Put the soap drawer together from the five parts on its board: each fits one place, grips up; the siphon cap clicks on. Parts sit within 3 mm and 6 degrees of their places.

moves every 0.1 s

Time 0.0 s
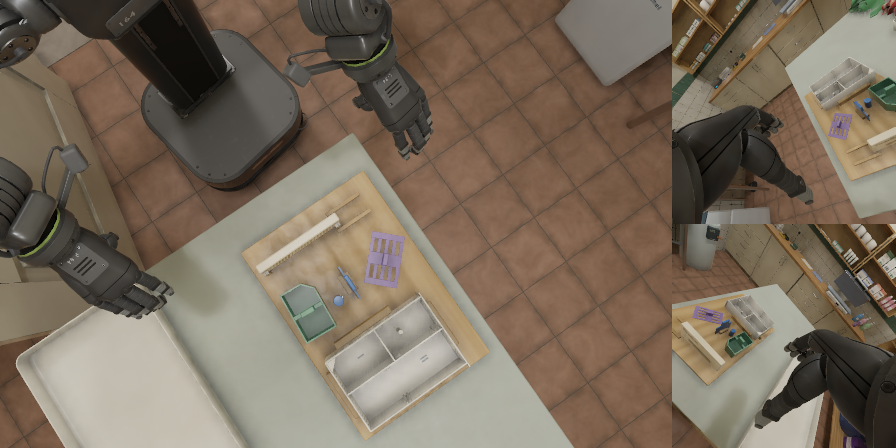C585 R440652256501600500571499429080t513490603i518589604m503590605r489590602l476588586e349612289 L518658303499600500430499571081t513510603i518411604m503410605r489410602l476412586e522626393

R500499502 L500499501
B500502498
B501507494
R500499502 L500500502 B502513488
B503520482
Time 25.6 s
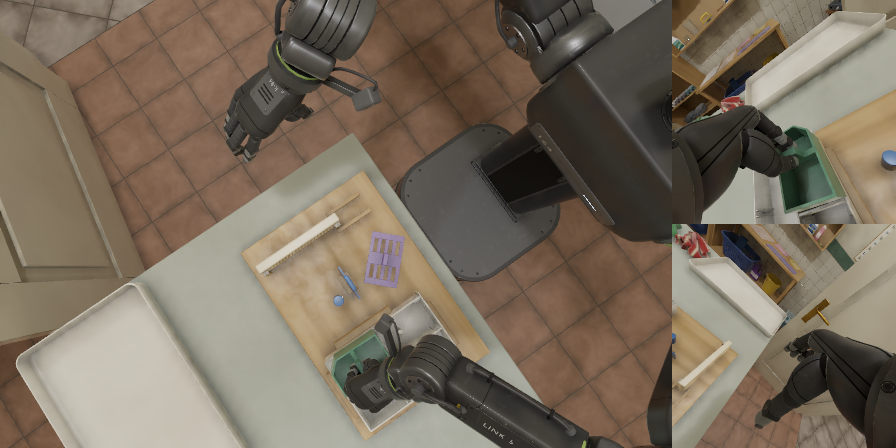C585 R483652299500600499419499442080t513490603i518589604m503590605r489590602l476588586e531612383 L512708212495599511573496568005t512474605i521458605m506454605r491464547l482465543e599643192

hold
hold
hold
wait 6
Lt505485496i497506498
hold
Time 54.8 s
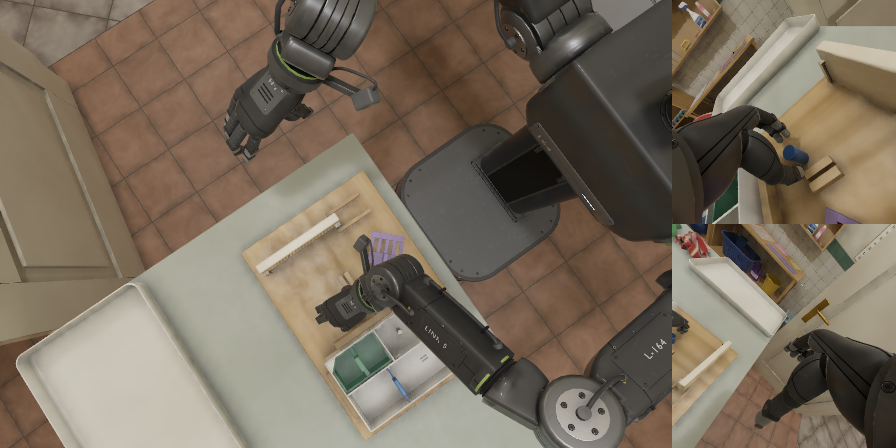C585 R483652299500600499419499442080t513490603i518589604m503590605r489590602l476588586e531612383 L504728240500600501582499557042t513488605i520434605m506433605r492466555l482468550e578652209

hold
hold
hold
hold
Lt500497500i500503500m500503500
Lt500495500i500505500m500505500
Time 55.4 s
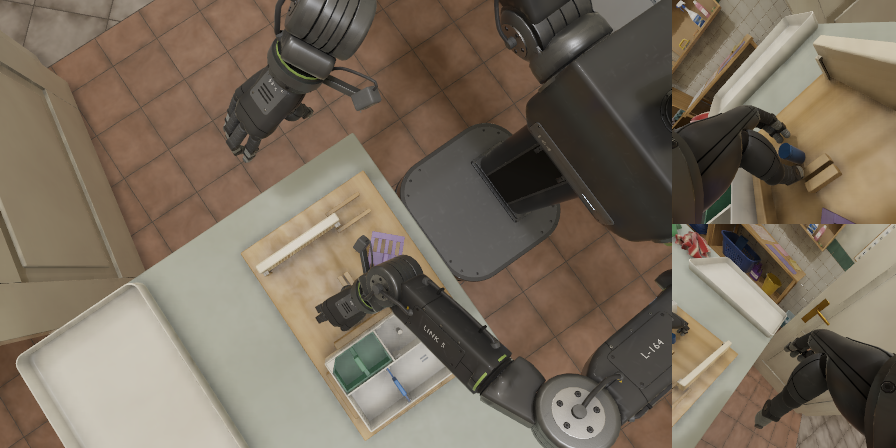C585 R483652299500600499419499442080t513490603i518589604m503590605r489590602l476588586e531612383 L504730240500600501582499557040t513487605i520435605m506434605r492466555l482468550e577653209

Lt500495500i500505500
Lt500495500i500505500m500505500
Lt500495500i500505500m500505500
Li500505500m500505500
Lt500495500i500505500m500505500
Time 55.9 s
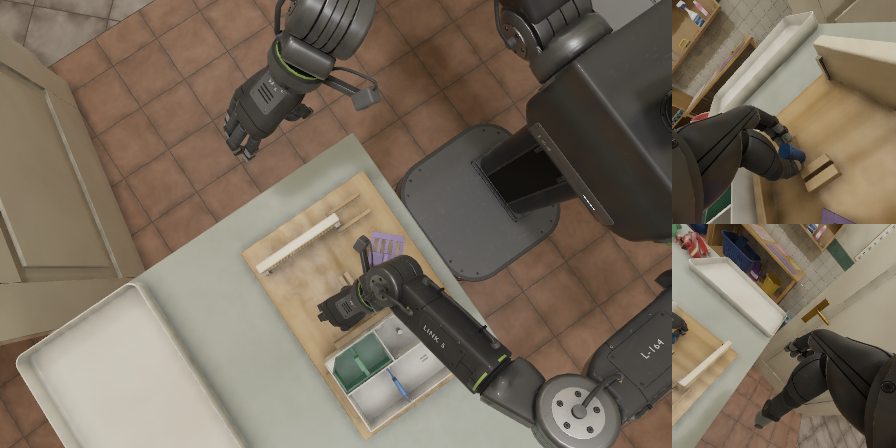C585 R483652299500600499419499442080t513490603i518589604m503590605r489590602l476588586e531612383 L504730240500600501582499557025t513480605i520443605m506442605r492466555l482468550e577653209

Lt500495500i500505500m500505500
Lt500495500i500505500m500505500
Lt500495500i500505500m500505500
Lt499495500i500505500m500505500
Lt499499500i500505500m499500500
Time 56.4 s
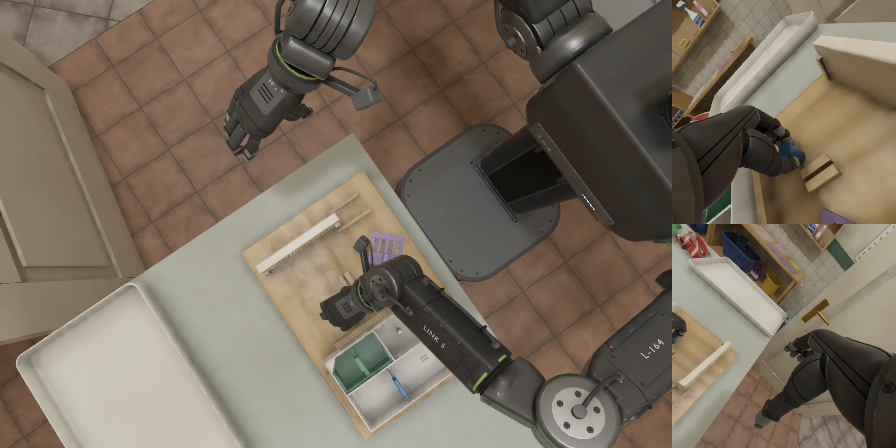C585 R483652299500600499419499442080t513490603i518589604m503590605r489590602l476588586e531612383 L504730240500600501582499557014t513475605i520449606m506448606r492466555l482468550e577653209

Lt500496498i500501499m499501499
Lt501491497i499502498m499503498r500500499
Lt502487496i499504498m500505498r500500497l500500498
Lt501490498i499504499l501500498
Li499505499
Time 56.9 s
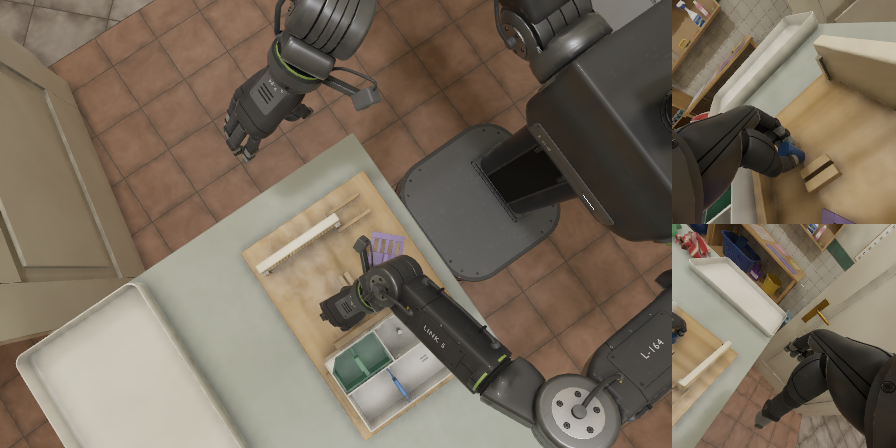C585 R483652299500600499419499442080t513490603i518589604m503590605r489590602l476588586e531612383 L504730240500600501582499557012t513473604i520449605m505448605r492466553l483468548e577653209

Lr500500498l501499498
Lr500500498l500500498
Lt501491497r500500498
Lr500500498l500500498
Lt501490497m500505498r500500498
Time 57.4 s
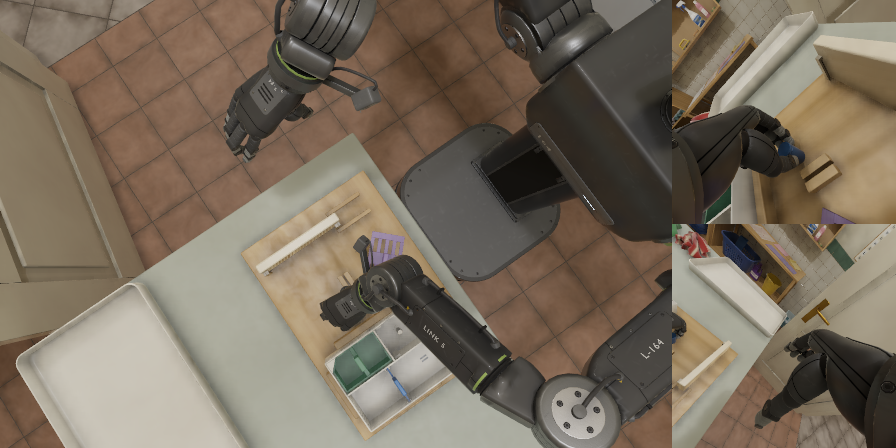C585 R483652299500600499419499442080t513490603i518589604m503590605r489590602l476588586e531612383 L504730240500600501582499557012t513473604i520449605m505448605r492466550l482467545e577653209

Li499506498r500500498l500499498
Lr499499498
L501493500
L501487499t501489497l500499499
L502481499m500506498r500499499e502488499
L503478499e503484499
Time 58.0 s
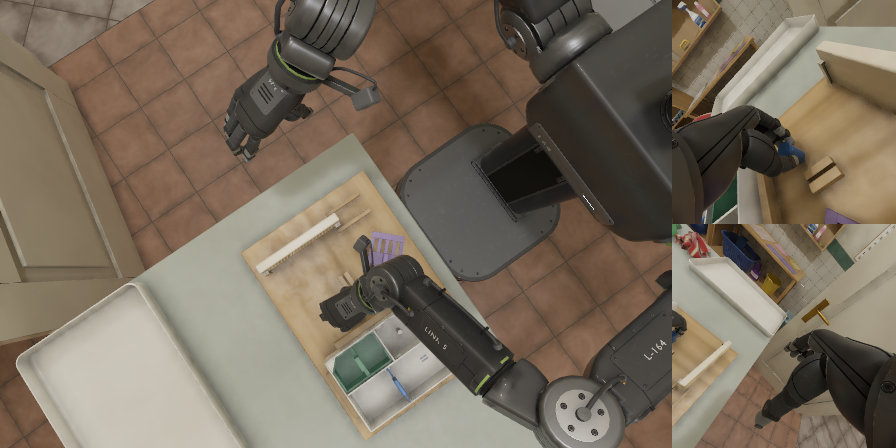C585 R483652299500600499419499442080t513490603i518589604m503590605r489590602l476588586e531612383 L504727240500600501582499557012t513473604i520449605m505448605r491465548l482466543e578652209

L504475498r500499499l500499499
L505472497i498506498r500499499
L509470496
L513469494
L518475493
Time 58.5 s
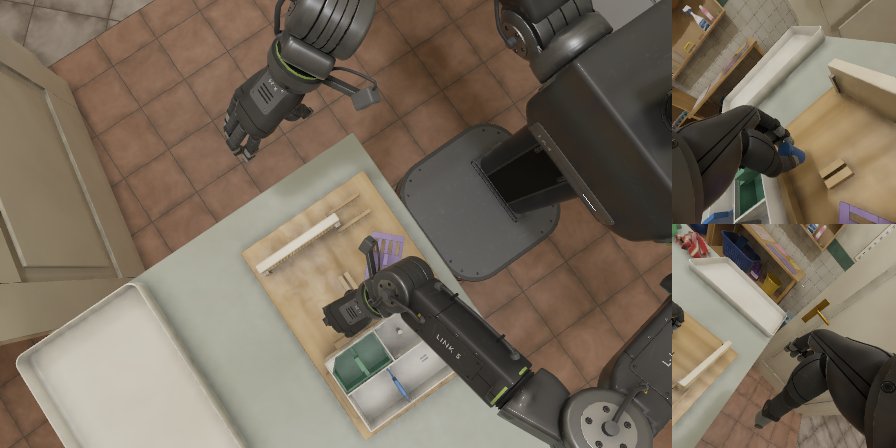C585 R483652299500600499419499442080t513490603i518589604m503590605r489590602l476588586e531612383 L506716239500600501582499557012t513474604i520449605m505448605r492464547l482465542e581644206

L523482491
L527489489
L531494486e522491483
L535497484499500500500e525491482
L537499484
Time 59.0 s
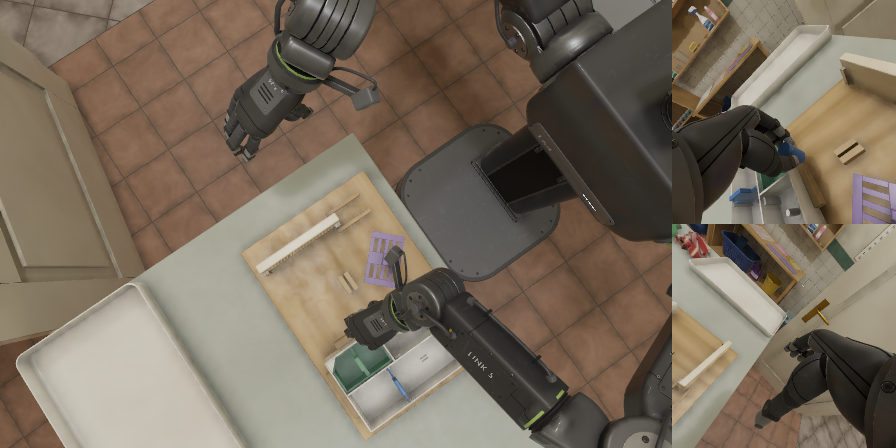C585 R483652299500600499419499442080t513490603i518589604m503590605r489590602l476588586e531612383 L516711234500600501582500557012t513474604i520449605m505448605r492464547l482465542e590640200

L537500484
L534500484499500500500
L530501485
L525502487
L520506491
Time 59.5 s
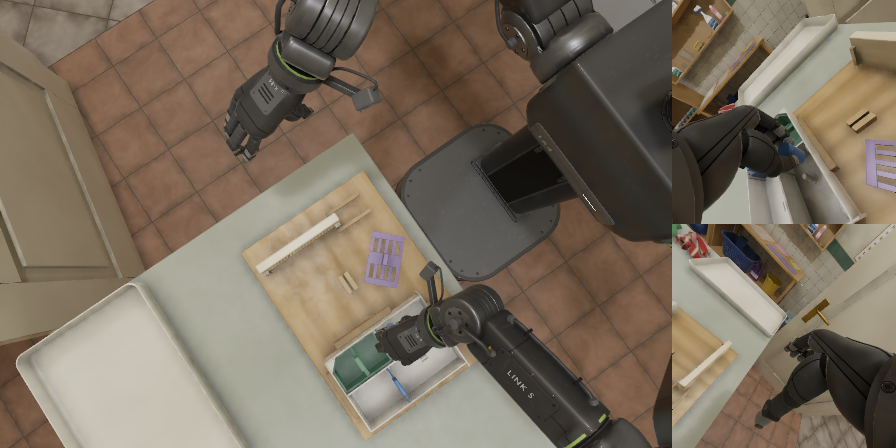C585 R483652299500600499419499442080t513490603i518589604m503590605r489590602l476588586e531612383 L529712228499600500582501557012t513474604i520449605m505448605r492464547l482465542e600639193

L516511493e509504494
L512517495
L509519496
L506515497
Lt502488497
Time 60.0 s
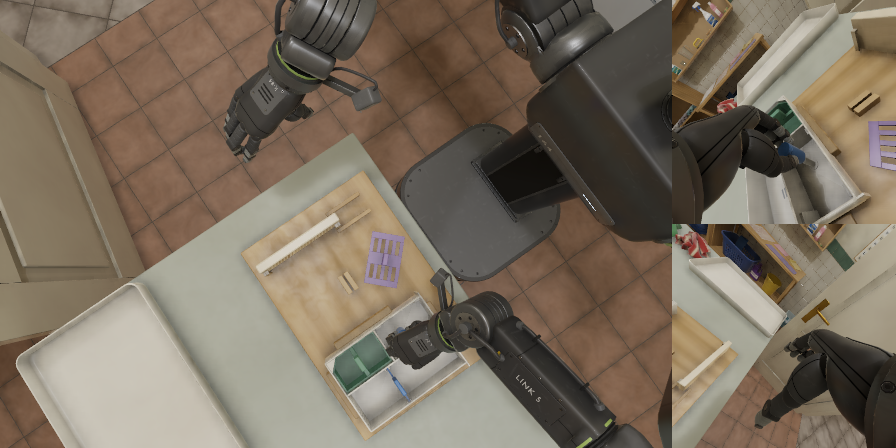C585 R483652299500600499419499442080t513490603i518589604m503590605r489590602l476588586e531612383 L533718226500600500582501557012t513474604i520449605m505448605r492464547l482465542e603642191

hold
hold
hold
L502500501
L502501501499500501500
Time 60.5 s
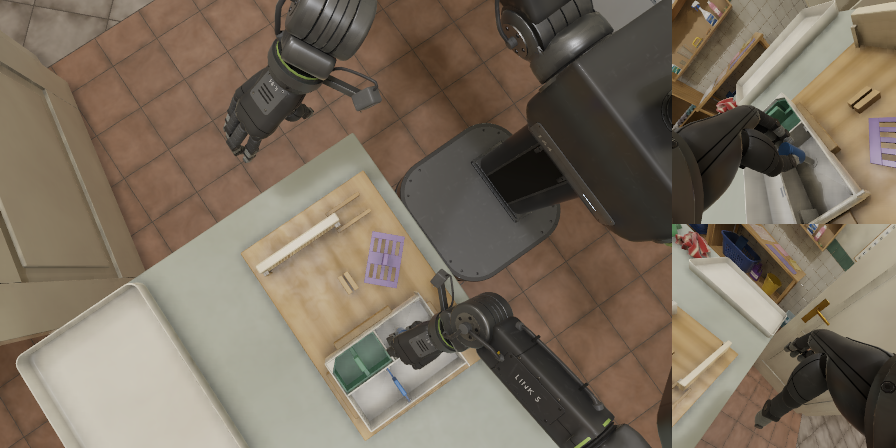C585 R483652299500600499419499442080t513490603i518589604m503590605r489590602l476588586e531612383 L533719226500600500582500557012t514473605i520449605m505448605r492464547l482465542e603643190

L501502501
L501503501
L501504501499500501500
L501504501
L501504500
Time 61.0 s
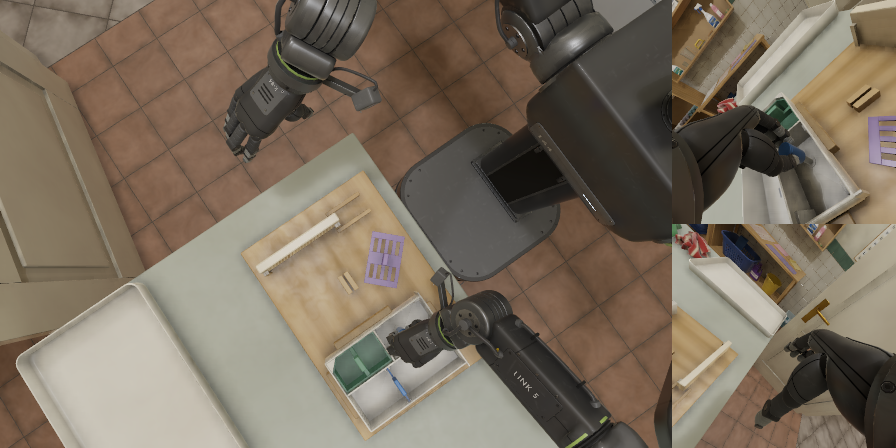C585 R483652299500600499419499442080t513490603i518589604m503590605r489590602l476588586e531612383 L533720226499600498582502557012t514474605i520449605m505448605r492464547l482465542e602644191

L501504500
L501504500
L501504500
L501503500
L501503500
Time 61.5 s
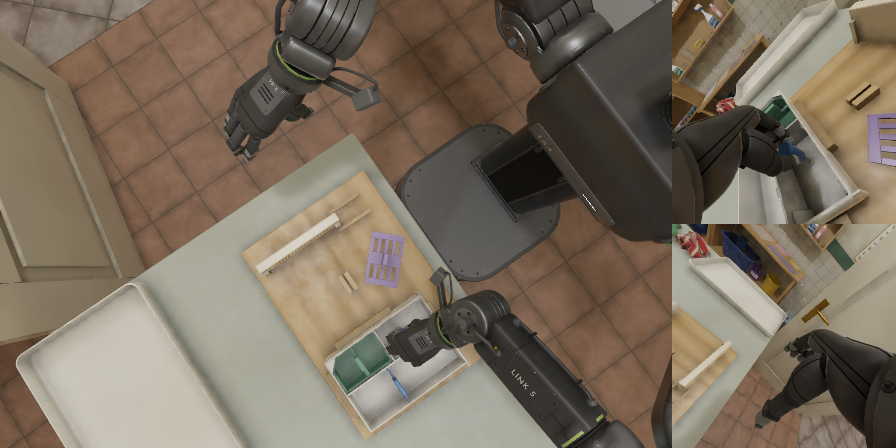C585 R483652299500600499419499442080t513490603i518589604m503590605r489590602l476588586e531612383 L533722226498600498582502557012t514474605i520449605m505448605r492464547l482465542e601645190

hold
Lt500488496i499506498
hold
hold
L501501500
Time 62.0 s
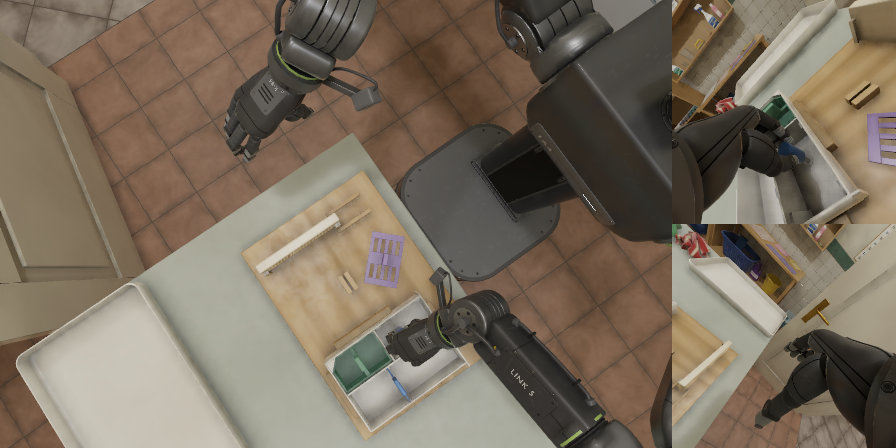C585 R483652299500600499419499442080t513490603i518589604m503590605r489590602l476588586e531612383 L533722226498600498582502557012t513473605i520449605m505448605r492464547l482465542e601645190

L501503500
L501505500
L501506501
L501506501
L501507500
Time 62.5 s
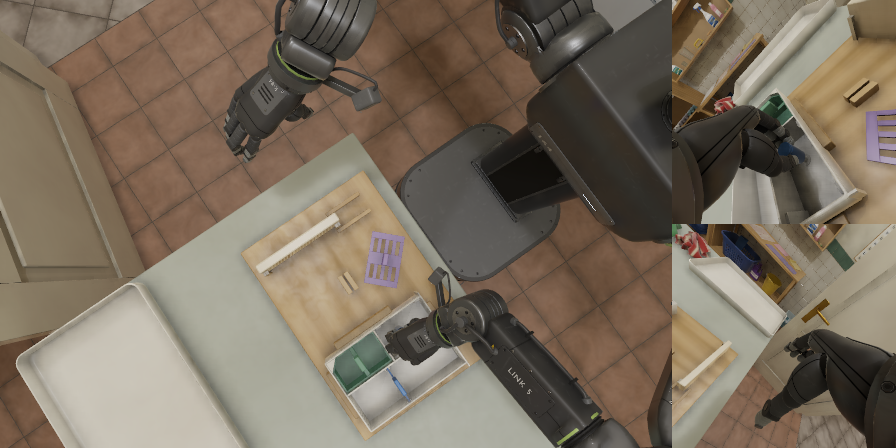C585 R483652299500600499419499442080t513490603i518589604m503590605r489590602l476588586e531612383 L533724226498600498582502557012t513473605i520449605m505448605r492464547l482465542e601647191

L501507500
L501507500e497502501
L501506501
L501505501
hold
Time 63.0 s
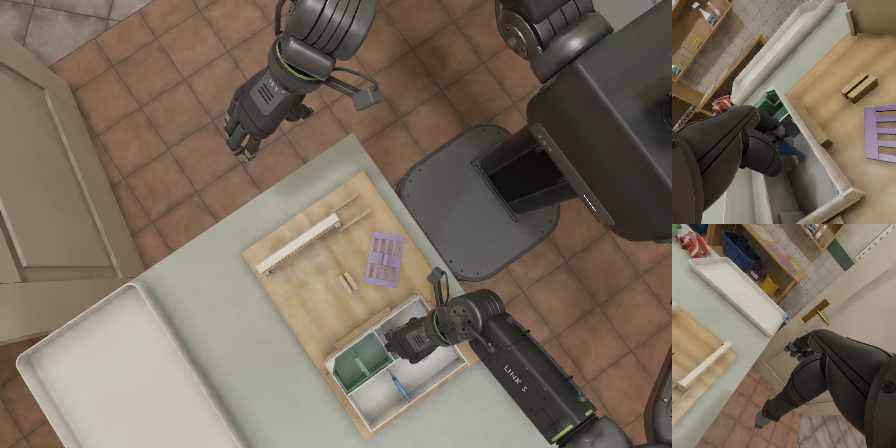C585 R483652299500600499419499442080t513490603i518589604m503590605r489590602l476588586e531612383 L533727226498600498582502557012t513473605i520449605m505448605r492464547l482465542e600648191

L502502500
hold
hold
hold
Lt502486496i499507498m499508497l500500501
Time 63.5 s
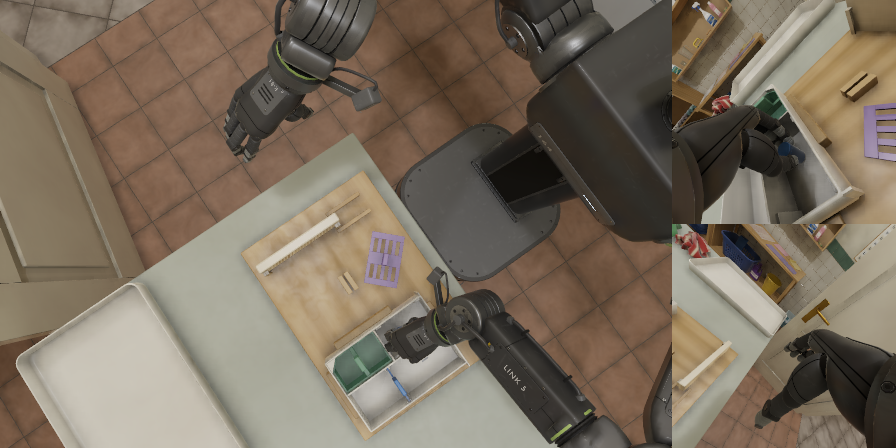C585 R483652299500600499419499442080t513490603i518589604m503590605r489590602l476588586e531612383 L533728226498600498582502557012t513473604i520449605m505448605r492464547l482465542e600648191

L501500499t503479492i498511496m499511495
Lt503478491i498512496m499512495
Lt503477490i498513495
L501501499t503477491
L501501499
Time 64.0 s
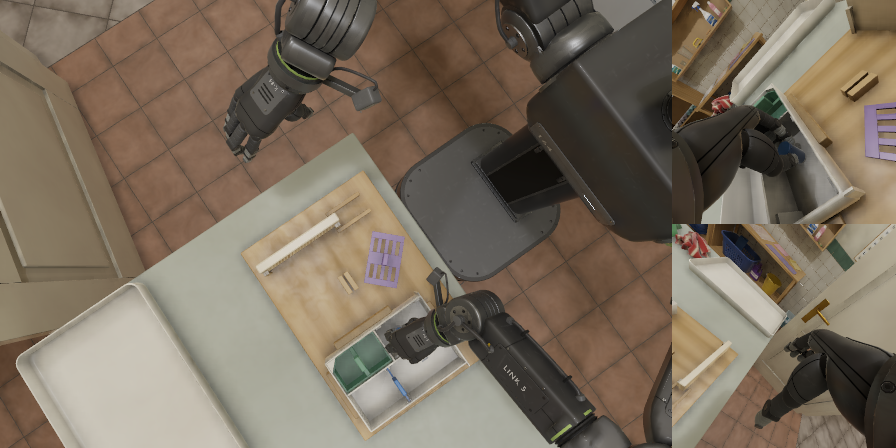C585 R483652299500600499419499442080t513490603i518589604m503590605r489590602l476588586e531612383 L533728226498600498582502557010t514472604i521450605m504449605r492464547l481465543e600648191

hold
L501501500
L501502500
hold
L501503500
hold
Lt501478491
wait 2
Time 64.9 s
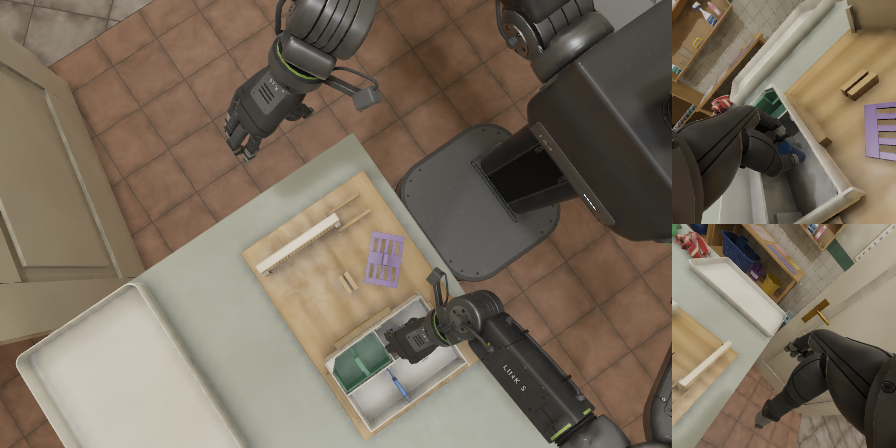C585 R483652299500600499419499442080t513490603i518589604m503590605r489590602l476588586e531612383 L533728226498600498582503557010t513472604i521450605m504449605r492464547l481465543e600649191

hold
L501504500
hold
L501505500
L501506499
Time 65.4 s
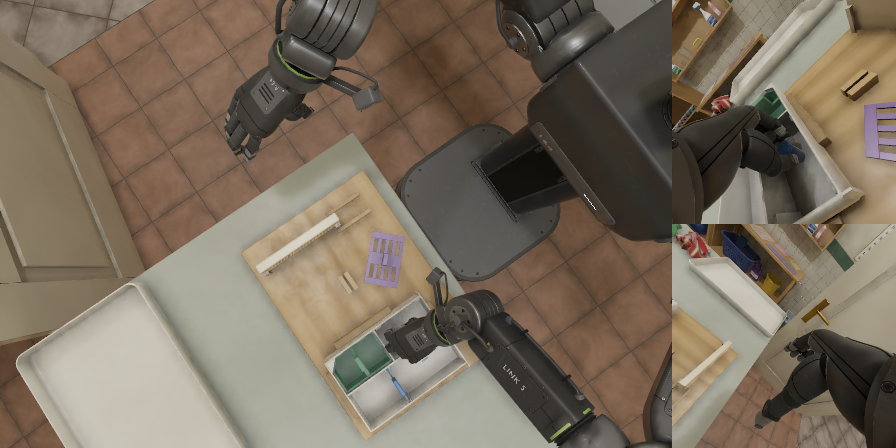C585 R483652299500600499419499442080t513490603i518589604m503590605r489590602l476588586e531612383 L533729226498600498582503557010t513472604i521450605m504449605r492464547l481465543e600649191

hold
L501506499
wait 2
L501505500t501480493i497510497m501509496
L501504500t501485495i497508497m501507497l500500499
L501503500t500489497i498506498m501505498
L501502500t500491497i499506498m501504498
